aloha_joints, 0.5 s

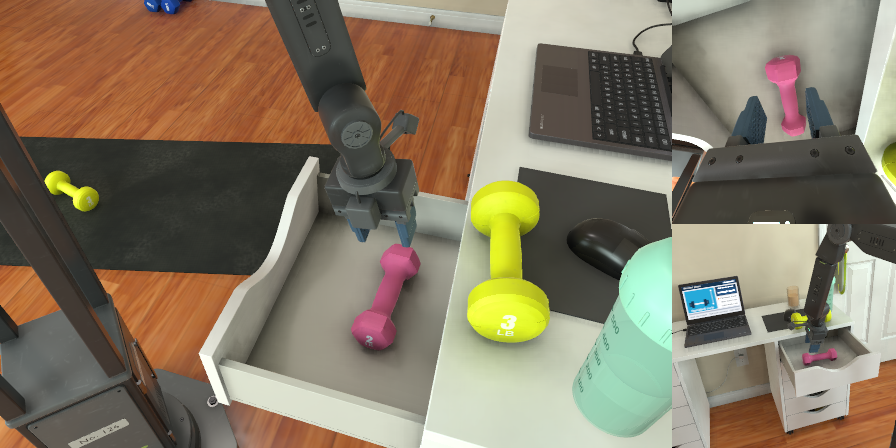R joints 14 71 92 -1 2 125, 458 -167 109, 26 -7 -96, 64 -74 22, 50. Camera 192 -555 596, 31 63 -72, 89 -46 -2
[0.250, 1.235, 1.600, -0.022, 0.036, 2.185, 0.54]

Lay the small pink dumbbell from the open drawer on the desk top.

[0.289, 1.283, 1.584, -0.029, 0.003, 2.151, 0.54]
